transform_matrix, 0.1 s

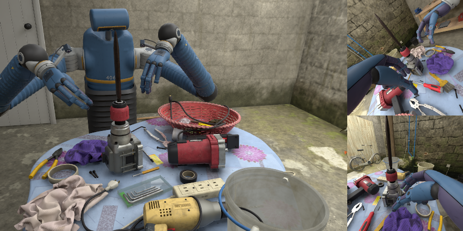R 947 -119 926, 12 71 -69, 99 -2 15, 50, tips 15 9 144, 24 74 142, 7 74 142, -9 31 70. L 875 89 940, 11 -23 -97, -89 41 -20, 46, tips 15 -11 144, 23 -71 142, 6 -72 142, -9 -31 70. Camera 1753 -86 1203, -88 28 -38, 28 96 4
right matrix: -0.092 0.988 0.124 0.947 0.701 -0.024 0.712 -0.119 0.707 0.152 -0.691 0.926; gripper: 0.050; thumb: 0.015 0.009 0.144; index: 0.024 0.074 0.142; middle: 0.007 0.074 0.142; ring: -0.009 0.031 0.070
left matrix: -0.443 -0.890 0.108 0.875 -0.882 0.410 -0.233 0.089 0.163 -0.198 -0.967 0.940; gripper: 0.046; thumb: 0.015 -0.011 0.144; index: 0.023 -0.071 0.142; middle: 0.006 -0.072 0.142; ring: -0.009 -0.031 0.070

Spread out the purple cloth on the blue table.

right matrix: -0.134 0.987 0.094 0.928 0.837 0.062 0.544 -0.123 0.531 0.151 -0.834 0.897; thumb: 0.015 0.009 0.143; ring: -0.009 0.032 0.070
left matrix: -0.396 -0.914 0.084 0.859 -0.874 0.348 -0.338 0.083 0.280 -0.208 -0.937 0.919; index: 0.023 -0.072 0.142; ring: -0.009 -0.032 0.070
